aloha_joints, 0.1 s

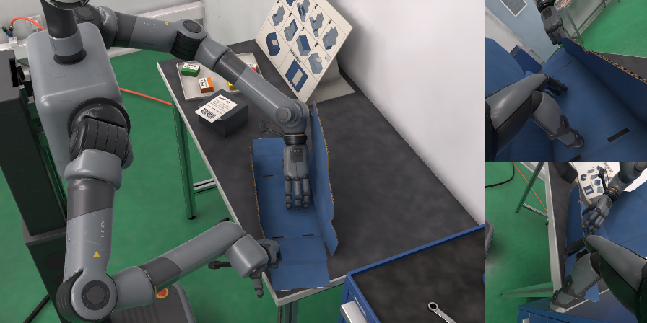R joints -32 59 -4 126 66 -43 -46, 370 -331 23, 14 -9 -99, 55 83 0, 71, tips 16 -13 122, 29 105 124, 6 44 75, -13 40 67. L joints 67 19 -82 63 113 -49 -67, 539 -92 17, 0 -3 -100, 27 96 -3, 96, tips 17 11 122, 29 -105 124, 6 -107 125, -18 -107 121. Torso joints 764. Base. Camera 51 -1138 1271, 22 67 -70, 94 -33 -2
[1.176, 0.331, -1.430, 1.096, 1.969, -0.854, -1.166, 1.00, 0.017, 0.011, 0.122, 0.029, -0.105, 0.124, 0.006, -0.107, 0.125, -0.018, -0.107, 0.121, -0.560, 1.029, -0.062, 2.202, 1.158, -0.755, -0.800, 0.74, 0.016, -0.013, 0.122, 0.029, 0.105, 0.124, 0.006, 0.044, 0.075, -0.013, 0.040, 0.067, 0.764, 0.000, 0.000, 0.000]

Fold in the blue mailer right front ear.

[1.167, 0.316, -1.427, 1.069, 1.972, -0.861, -1.182, 0.89, 0.017, 0.007, 0.123, 0.029, -0.106, 0.123, 0.006, -0.105, 0.126, -0.017, -0.106, 0.121, -0.483, 1.040, -0.085, 2.152, 1.195, -0.775, -0.816, 0.73, 0.016, -0.013, 0.122, 0.029, 0.105, 0.124, 0.006, 0.044, 0.075, -0.013, 0.040, 0.067, 0.763, 0.000, 0.000, 0.000]
